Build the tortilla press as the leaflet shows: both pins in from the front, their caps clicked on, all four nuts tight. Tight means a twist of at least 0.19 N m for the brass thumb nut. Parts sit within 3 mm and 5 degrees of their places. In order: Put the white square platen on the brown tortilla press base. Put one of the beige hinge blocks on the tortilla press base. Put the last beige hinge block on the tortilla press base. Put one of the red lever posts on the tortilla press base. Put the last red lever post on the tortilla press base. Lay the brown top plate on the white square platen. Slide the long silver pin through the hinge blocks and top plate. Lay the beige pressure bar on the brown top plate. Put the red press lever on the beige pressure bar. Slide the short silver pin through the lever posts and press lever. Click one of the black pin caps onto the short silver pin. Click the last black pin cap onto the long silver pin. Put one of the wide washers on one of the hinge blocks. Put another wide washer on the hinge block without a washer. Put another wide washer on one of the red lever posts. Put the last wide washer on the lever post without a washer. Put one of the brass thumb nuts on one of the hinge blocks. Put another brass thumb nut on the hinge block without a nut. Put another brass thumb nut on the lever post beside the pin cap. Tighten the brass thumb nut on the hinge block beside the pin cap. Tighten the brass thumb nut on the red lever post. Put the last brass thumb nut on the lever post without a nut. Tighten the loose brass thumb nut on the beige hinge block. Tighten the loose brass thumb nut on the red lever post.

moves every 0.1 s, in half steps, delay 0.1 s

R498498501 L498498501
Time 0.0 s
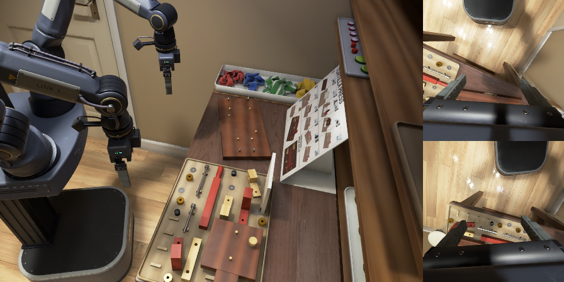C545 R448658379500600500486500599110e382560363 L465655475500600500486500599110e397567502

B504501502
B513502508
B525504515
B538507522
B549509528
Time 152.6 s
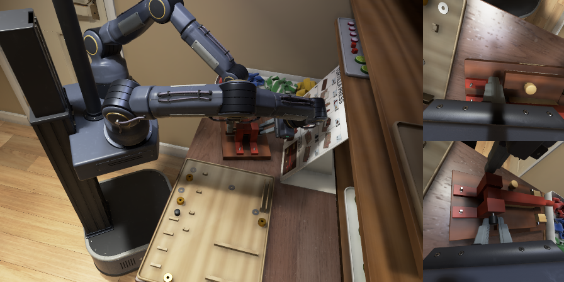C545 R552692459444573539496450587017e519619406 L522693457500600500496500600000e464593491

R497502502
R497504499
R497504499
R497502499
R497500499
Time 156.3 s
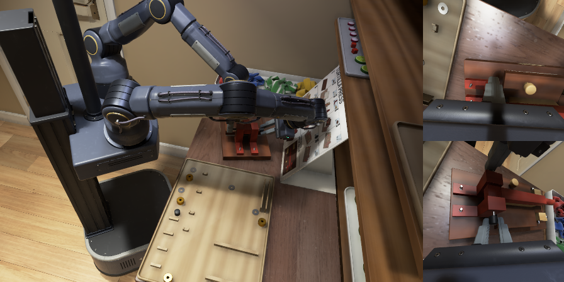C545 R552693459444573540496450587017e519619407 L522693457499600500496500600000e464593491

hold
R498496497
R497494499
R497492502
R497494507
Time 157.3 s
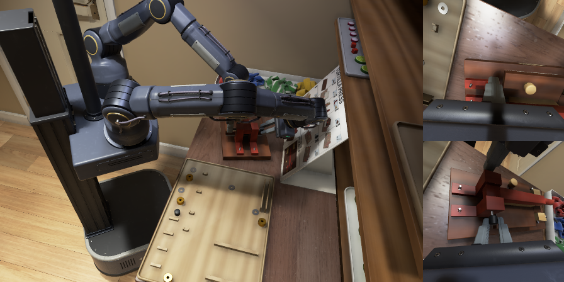C545 R553693460444573540496450587017e519619407 L522693457499600500496500600000e464593491

R498502497
R498498497
R497496499
hold
hold
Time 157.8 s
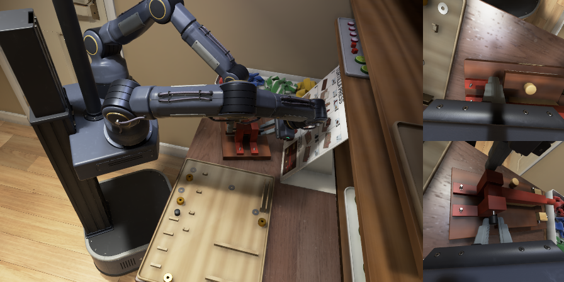C545 R552693459444573540496450587017e519619407 L522693457499600500496500600000e464593491

hold
hold
R498496501
R501498502
R506498501
R506498501
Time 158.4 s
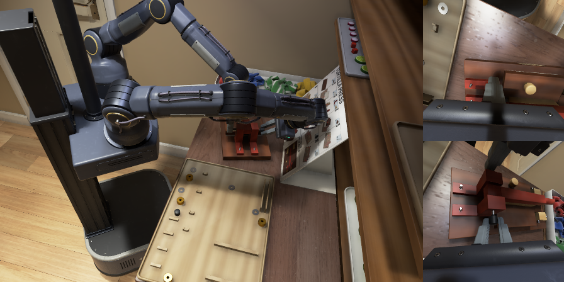C545 R553693459444573540496450587017e519619407 L522693457499600500496500600000e464593491

R506498501
R503498501
hold
R497498499500500500500
hold
R498498501
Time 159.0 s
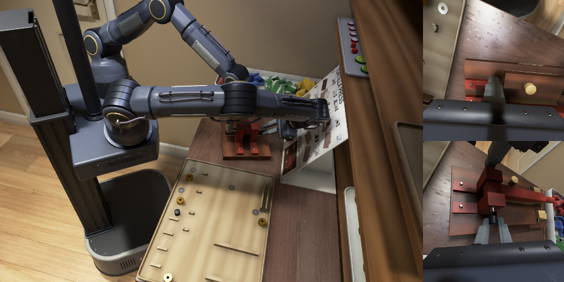C545 R554693459444573539496450587017e519621408 L522693457499600500496500600000e464593491

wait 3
R496496501
hold
R496494501 L500498500
R496492501
R494492502
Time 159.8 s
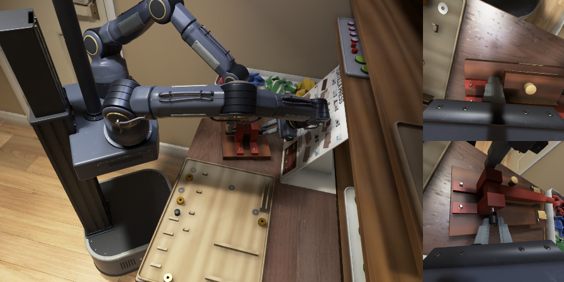C545 R554693459444573540496450587017e519621408 L522693457499600500496500600000e465593491

R491496501 L499500503
R488498500
R488498500
R487498502
R487498502
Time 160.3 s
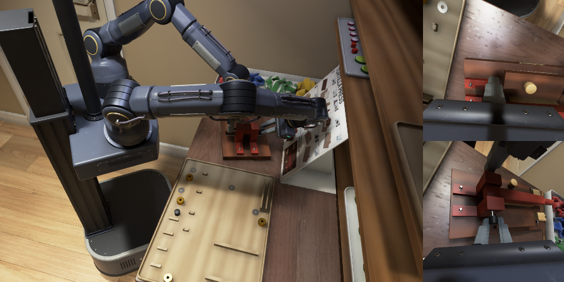C545 R553692459444573540496450587017e519619407 L522693457499600500496500600000e465593491

R488498500
R491496501
hold
R496498501
hold
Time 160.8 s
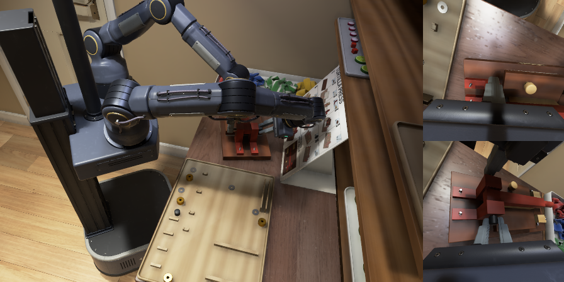C545 R551692459444573540496450587017e518617406 L522694457499600500496500600000e465593491

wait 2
R494498502
R491500501 L501498502
R488500500 L503498501
R486500500 L506498501
R484500501 L508500502
R486500500
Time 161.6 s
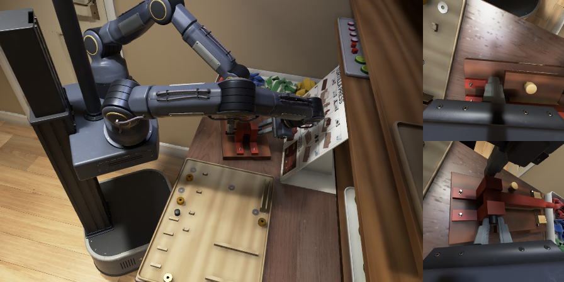C545 R550692459445573540496450587017e518616405 L522694457498600500496500600000e465594491

L508500502
hold
hold
R484500501
hold
L509500503
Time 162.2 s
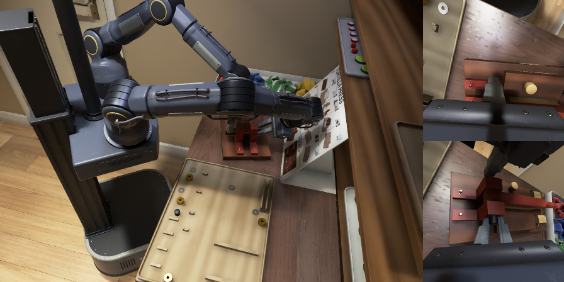C545 R550692459446574540496450587017e517616404 L522694457498600500496500600000e465594491

R482502502 L511500502
hold
R481502500
L514500503
R479502501
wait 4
R477502501
hold
R475504502 L517500503
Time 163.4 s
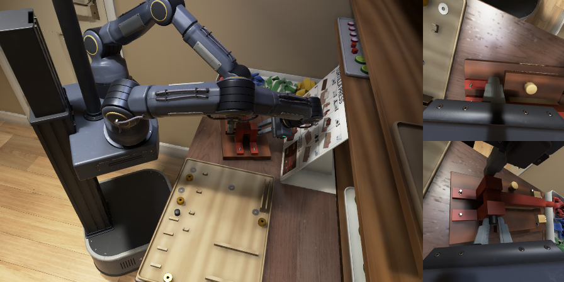C545 R550692459447574541496450587017e517615404 L522694457497600500496499600000e465594491

R475504502
hold
R474504500
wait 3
R472504501 L519502504
hold
hold
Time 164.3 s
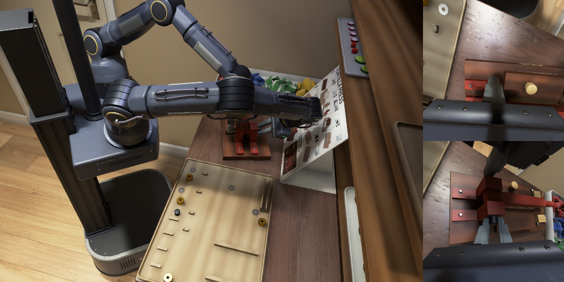C545 R550692459447575541497450587017e517615403 L522694457496600500496499600000e466595491

R469504501
L522502505
hold
R469506501
hold
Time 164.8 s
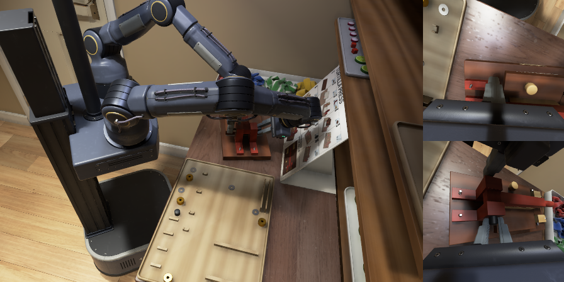C545 R549692459448575541497450587017e516614403 L522694457496600500496499600000e466595491

L522500505
hold
hold
R489500502498494508515 L512500504
R507496503498494508510 L503500505
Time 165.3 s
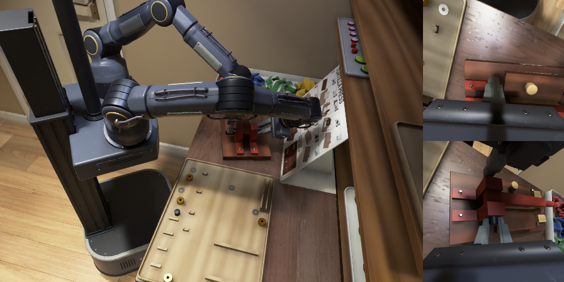C545 R550692459448575541497450587017e516614403 L522694457496600500496499600000e466595491

R509496503 L492500503
L481502500
L483498499
L491498501
hold
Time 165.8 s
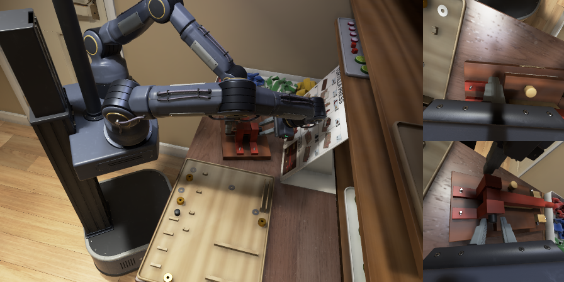C545 R551691459444573539496450587027e518617406 L520694457499600500496500600000e464592491

hold
hold
R498488501 L489498502
R498476501 L479498501
R498458501 L466500506
R498446501 L452504515
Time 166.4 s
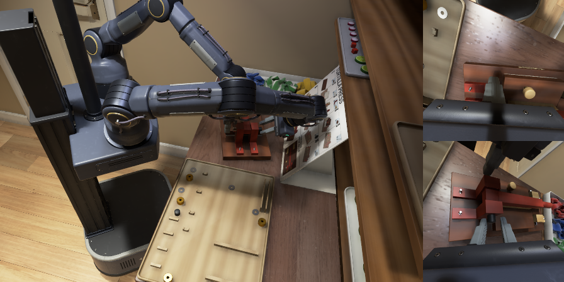C545 R551689459444573539496450587027e518616406 L519694457499600500496500600000e463591491

R498446501 L435512543
R498456501 L424520566
R498468501 L433520565
R497478502 L456510543
L478504521
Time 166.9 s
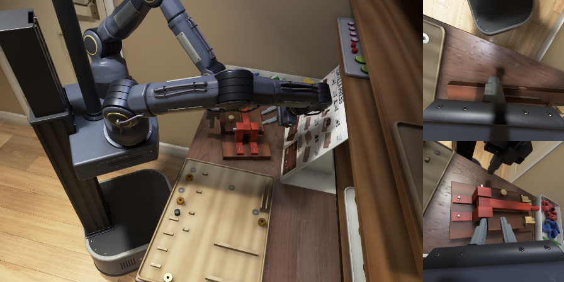C545 R551678459444573539496450587027e516610406 L503698468499600500496500600000e458582497

hold
R497498499
hold
hold
hold
B502503500
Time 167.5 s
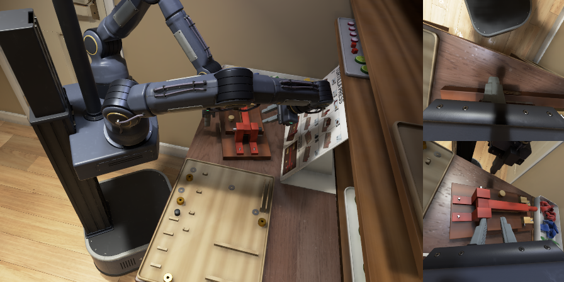C545 R551677459444573539496450587027e516610406 L501698471499600500496500600000e457581498

B509512500
B518525500
B525537501
B531545501
B533548501
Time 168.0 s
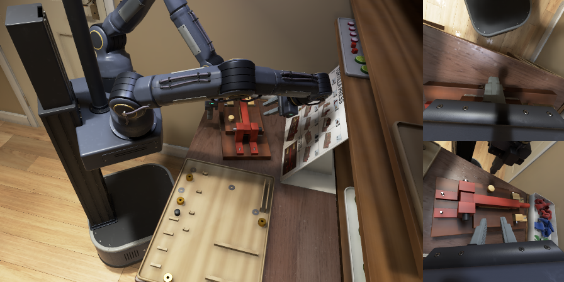C545 R554677473444573539496450587027e518610417 L504698485499600500496500600000e459581509

B530544501
B525537501
B518526501
B509513501
hold
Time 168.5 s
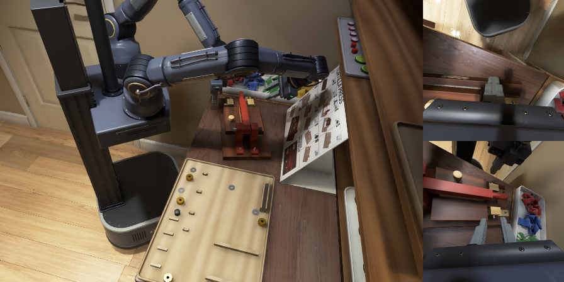C545 R559677497444573539496451587027e523609442 L508698508499600500495500600000e464581534

hold
hold
hold
hold
R497498502
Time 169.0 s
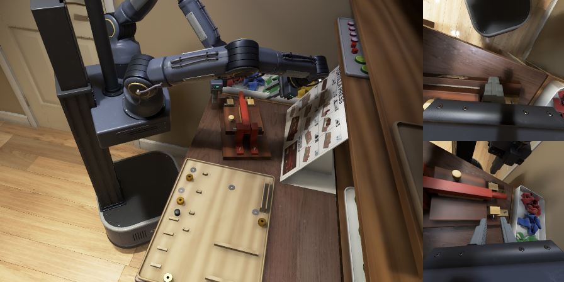C545 R559677497444573539496450587027e523610443 L508698508499600500495500600000e464581535

hold
hold
R492498495501500497500
R485496484504498495505
R467494457510494486500
R451494432517490479500
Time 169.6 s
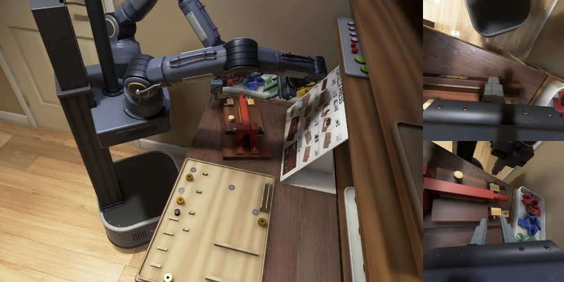C545 R557676494445574540494449586027e522608441 L508698508499600500495500600000e464581535

R435494408522488471500
R429496398524486467500
R423496390525484465500
R423498390522482464500
R423498390522482464500e393454439
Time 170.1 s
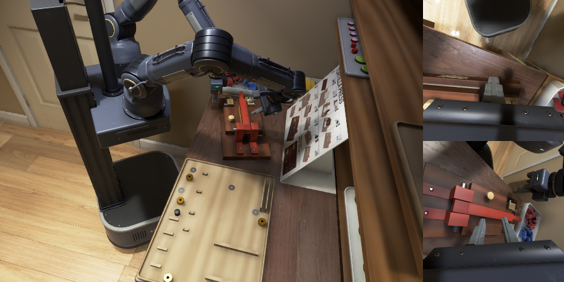C545 R540676469461578550468438572032e501592419 L508698508499600500495500600000e464581535

R422498388522482464500e392460449
R424498392519484464500e399464466
R422498388518484462500
R421498387518482462500
R423498390516482463500
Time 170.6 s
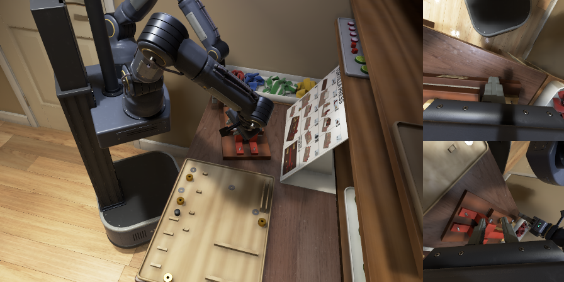C545 R520676440480578559438443554032e474580408 L508698508499600500495500600000e464581535

R422498391515484461500
R422498391514484460500
R419500388513484458500
R420504390513484458500e469514478
R420518390513484458500e490526471
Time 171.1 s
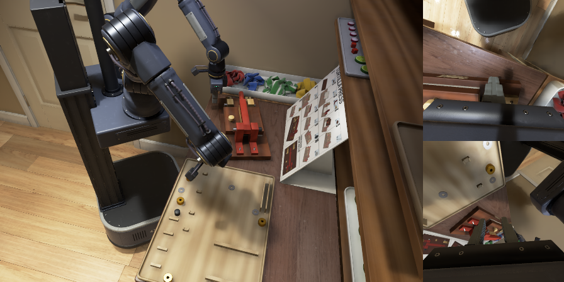C545 R500676411499573568414464537032e456578405 L508698508499600500495500600000e464581535

R424536392510484457500e491550453
R427562395510486460500e471580430
R431578402506488462500
R448578429503490472500
R463570455502494482500
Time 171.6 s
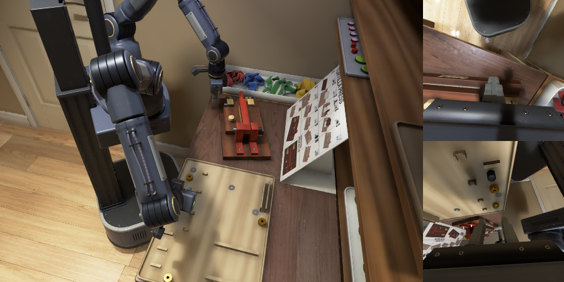C545 R481689384515565575403495524032e449593391 L508698508499600500495500600000e464581535

R482548480
R494526494
R501510502499500498500
hold
hold
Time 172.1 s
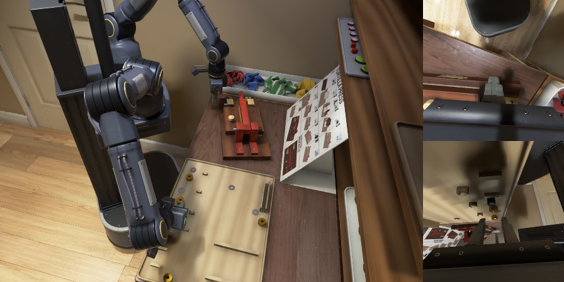C545 R478699380518563576403501522032e446605385 L508698508499600500495500600000e464581535

hold
R498498501
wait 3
R499504503
R499512503
R498522501498498501500
R500530500
R501534502
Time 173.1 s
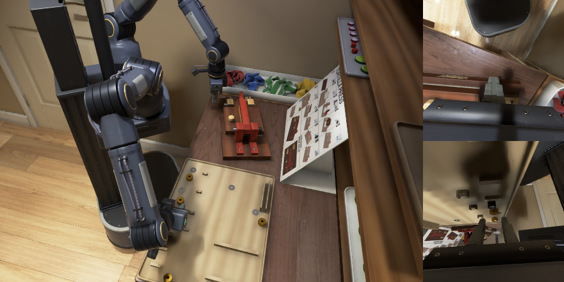C545 R478701380517563576402500522032e446607384 L508698508499600500495500600000e464581535

R501534502
R499524503500500500500
R499516503
hold
hold
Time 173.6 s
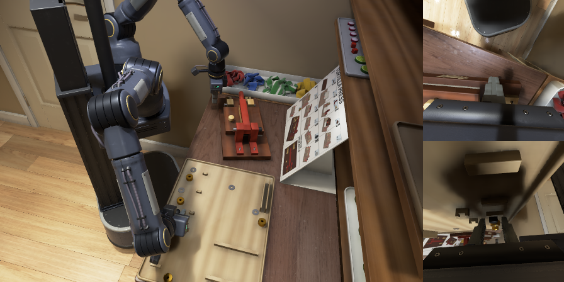C545 R479709380517563576402500521032e447612382 L508698508499600500495500600000e464581535

hold
R498498501500500500468
hold
hold
hold
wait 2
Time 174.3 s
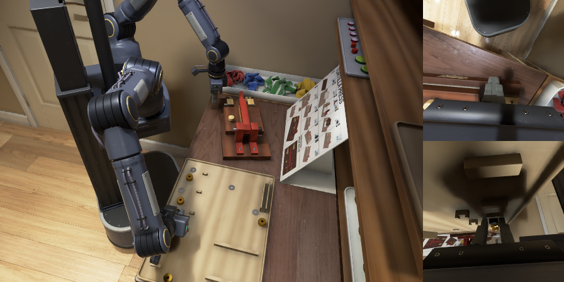C545 R479709380517563576402500521017e447613382 L508698508499600500495500600000e464581535

hold
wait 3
R498488501 L503502501
R498474501 L507508500
R500446500 L517518501499500498500
R501420502 L523524502
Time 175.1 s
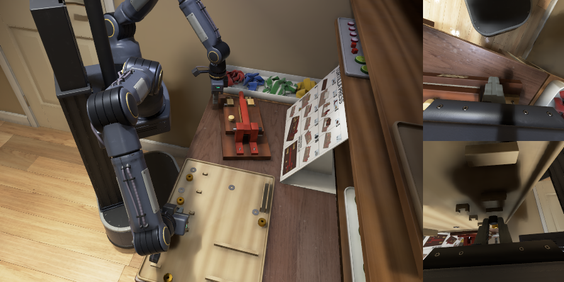C545 R479706380516563576402500521017e447611383 L509700508499600500495500600000e465582535

R503400508499502503500 L520520501
R508396519499502506500 L513512501
R524404544494506516500 L506506501499502498500
R541420574490510525500e548400576
R555448598486514533500e558406584
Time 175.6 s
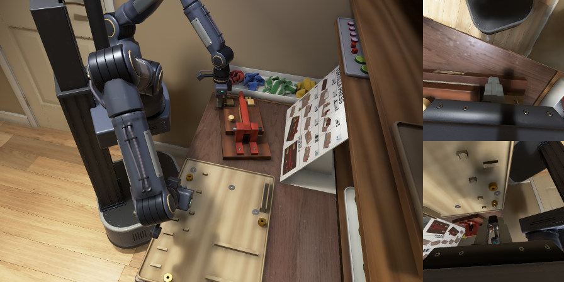C545 R483682386514567573403493525017e448591393 L513704508500600500496500600000e469586534

R563472611482516538500
R565492613480518539500
R565500613479518538500
R562502613478520536500
R562502613475522535500
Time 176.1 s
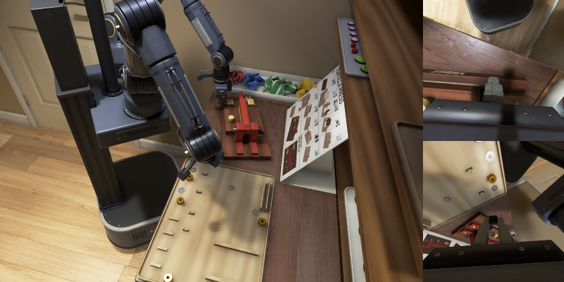C545 R500677415498581559416467542017e461572413 L513704508500600499496501600000e469586534

R565502613475524535500 L497498499
R566500612474524534500
R567500614473524532500
R566500615473524532500 L498498501
R567498616472524530500
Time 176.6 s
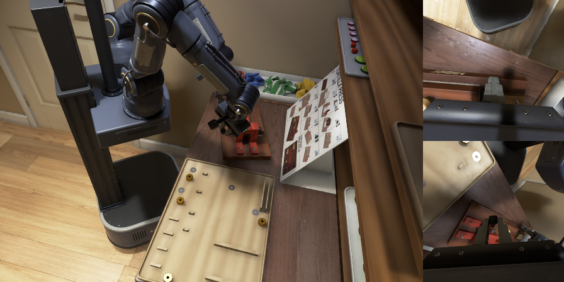C545 R517678444482590540439457567017e471569421 L513704508500600499496501600000e468586534

R566498615471524529500
R565498618468526528500e606548531
R563498614469526525500
R565500613468526524500
R566504615466526525500
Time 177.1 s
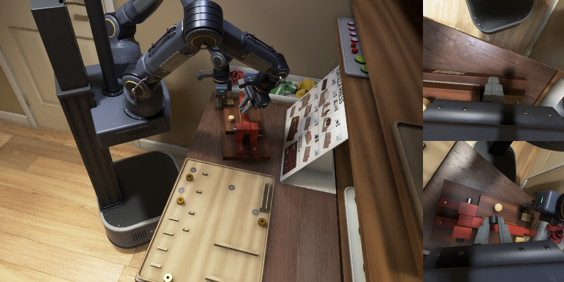C545 R535678474465591522466466588017e495580427 L513704508500600499496501600000e468586534

R567518616463524524500
R565532613464524521500
R559546605467522519500
R551556593469520515500
R537564567478514510500
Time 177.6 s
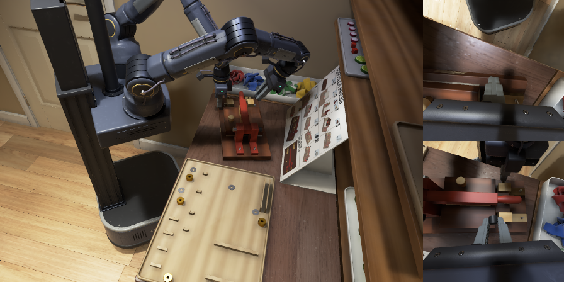C545 R552686502449586502490492599017e521601457 L513704508500600499496501600000e468586534

R522564541486508504500
R510558515
R503550505
R499534498
R497518499
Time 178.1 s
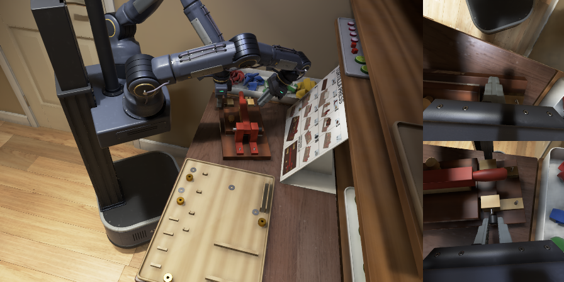C545 R557701510446584497495501600017e528619473 L513704508500600499496501600000e468586534

R498506501500500500500
R498500501
hold
hold
hold
hold
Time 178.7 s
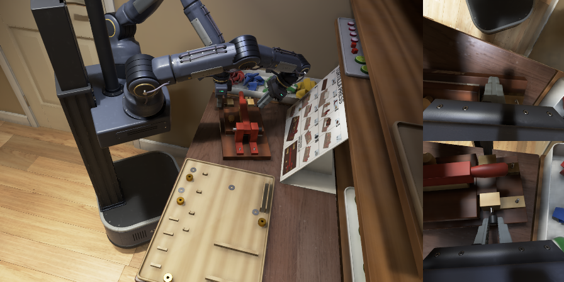C545 R557703510446584497496500600017e528621473 L513704508500600499496501600000e468586534

R496498501
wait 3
R497498499
L501498502
L506498501
R496498501 L507498500
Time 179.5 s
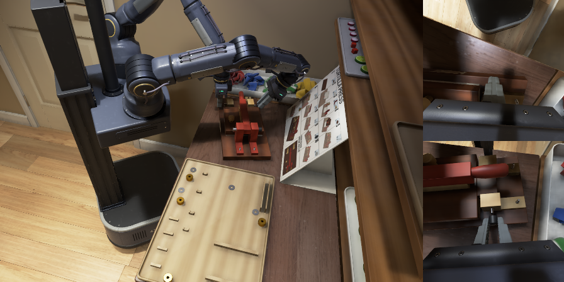C545 R556703510446584497496500600017e528621473 L514703508500600499496501600000e468586534

R494498499 L507498500
R494498499 L507498500
R493498500 L506500501
R489498502
R487498502
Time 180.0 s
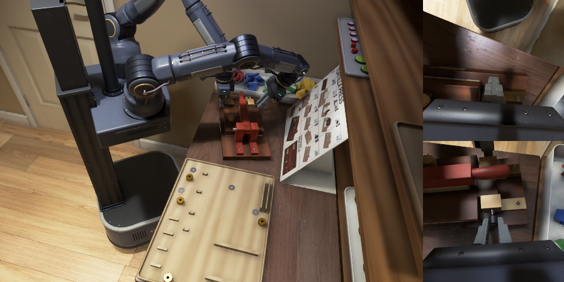C545 R556703509446584497495500600017e528620472 L516704508500600499496501600000e469587534

R486498500
R486498500
R488500500
hold
hold
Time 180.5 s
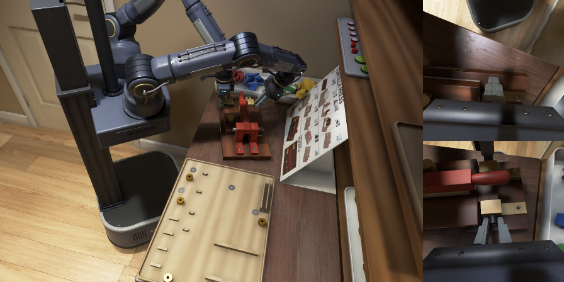C545 R553702509446584497496500600017e528618471 L516704508500600499496501600000e469587534

R496500501
R493500500 L501498502
R490500499 L503498501
R486500500 L506498501
R484502501 L507498503
R484502501 L508500502
R483502499
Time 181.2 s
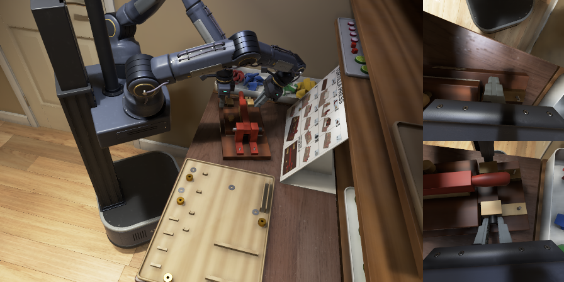C545 R553702509447585498496500600017e527616470 L516704508499600499496500600000e470587535

R481504500
hold
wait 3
L511500502
R480504499
hold
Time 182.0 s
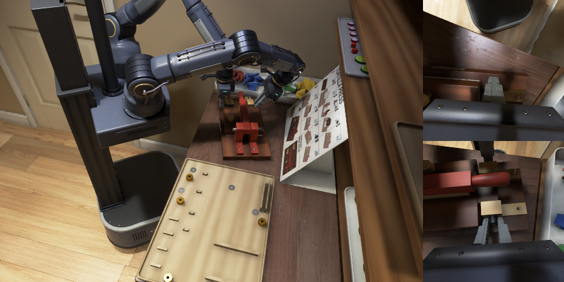C545 R552702509447585498496500600017e527615470 L516704508499600500496500600000e470588534

hold
R478504500
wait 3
R478506500 L514500503
R477506501e503510493
R476506499
R474506500
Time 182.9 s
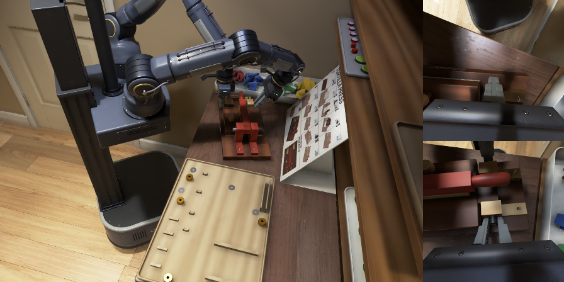C545 R552702509448585498496500600017e527615469 L516704508498600500496500600000e470588535

L516500502
hold
R472506501 L517500503
hold
hold
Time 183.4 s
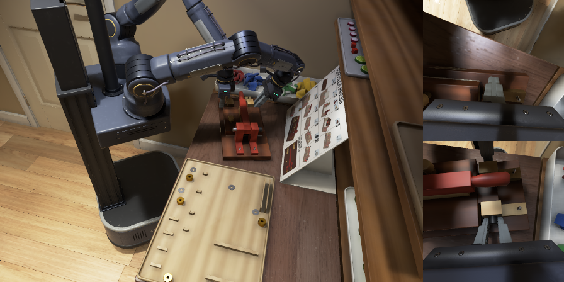C545 R552702509448586498496500600017e527615468 L516704508498600500496500600000e470588535

R488502500498498508514 L508500502
R503498501500498507510 L501500502
R506498501 L492502503
R506498501 L485502503
L486500500
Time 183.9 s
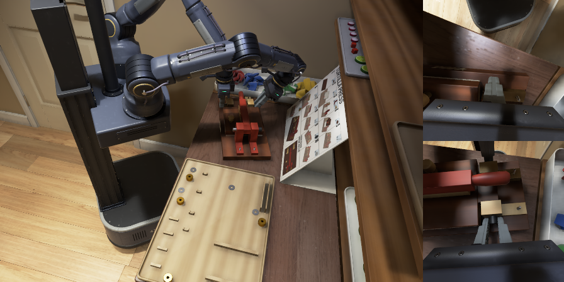C545 R553702509446584498496500600017e528618470 L516704508500600499496501600000e470587534

hold
hold
R500498500500500500500
hold
hold
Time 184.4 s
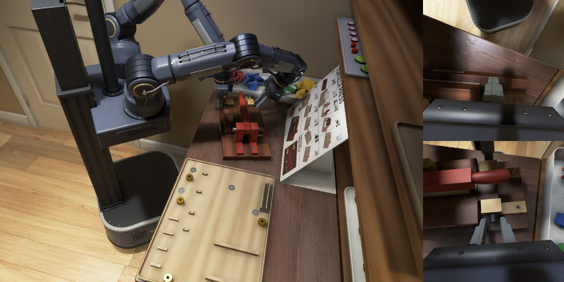C545 R554702509446584498496500600027e528618470 L514704508500600499496501600000e469587534

R496498501
hold
hold
hold
R498488501 L490498499
R498474501 L481498500
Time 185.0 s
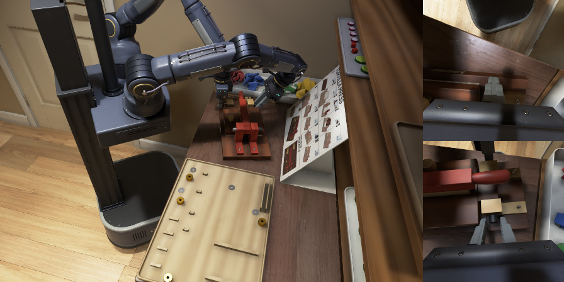C545 R553702509445584498496500600027e528618470 L514704508500600499496501600000e469587534

R498456501 L469494501
R494442499500500500505 L464486500500500500530
R485432488501498497500 L474460500
R475426473501496494500 L488434500
R455422446502494489500 L495412503
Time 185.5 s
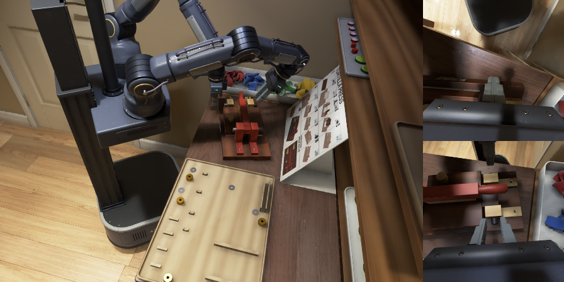C545 R553691508446584498495500600027e525610468 L508701508500600500496501600006e465582534

R437426422506492484500 L491404508500498500500
R423446400507490481500 L478400531500494500500
R418474393507486481500 L460410560500490500500
R417494394507486481500e409426416 L445436588501486502500
R418498396507486481500e401434426 L436462607501484502500
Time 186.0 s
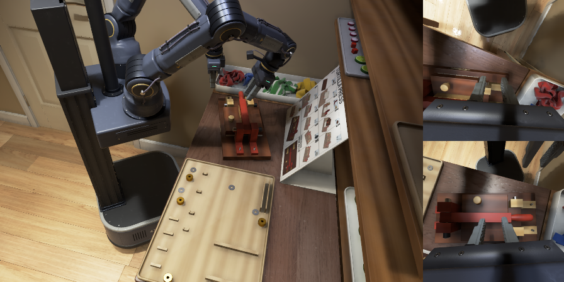C545 R537676487459591498487496599032e508583447 L504677514501600499492501600030e450568544

R415498393506486480500e391436440 L428482616500482500500
R415498393504486481500 L425492619500482500500
R417500394504486481500 L425498616501482502500
R417504392503486479500 L429500618501482502500
R417514392503486479500 L429502618501482502500
